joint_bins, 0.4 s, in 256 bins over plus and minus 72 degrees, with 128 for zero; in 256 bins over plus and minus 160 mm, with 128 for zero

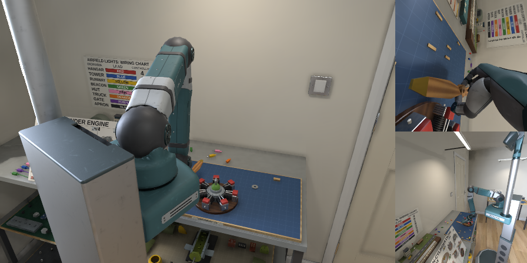R joints -31 67 126 -64 -51, 445 216 69, 57 -20 -80, 34 94 0, 12, tips 17 28 106, 17 67 107, 6 45 66. Torso joints 839. Base. Camera -278 -458 794, 66 59 -47, 66 -75 -1

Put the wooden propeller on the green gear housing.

144 117 143 125 127 0 129 130 127 129 126 127 128 128 126 128 128 128 128
